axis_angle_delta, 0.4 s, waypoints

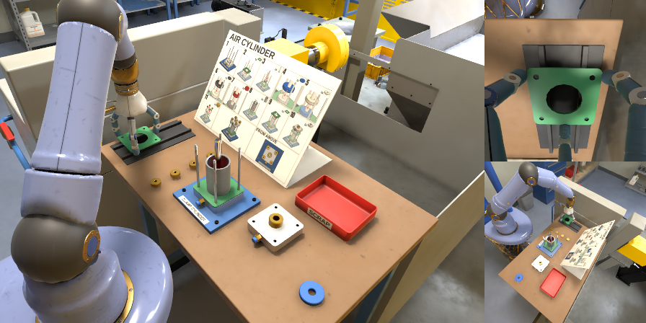R 413 383 36, 0 0 -100, 58 81 0, 105, tips 0 -63 147, 52 30 148, -51 29 147. Base. Camera 1 -407 646, 57 52 -64, 69 -72 3

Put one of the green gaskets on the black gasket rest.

position: 0.0 0.0 -0.2; rotation: 0.83 -0.56 -0.02 0.1; gripper: 9.0; thumb: 0.0 0.3 0.0; index: -0.5 -0.3 0.0; middle: 0.3 -0.1 0.0
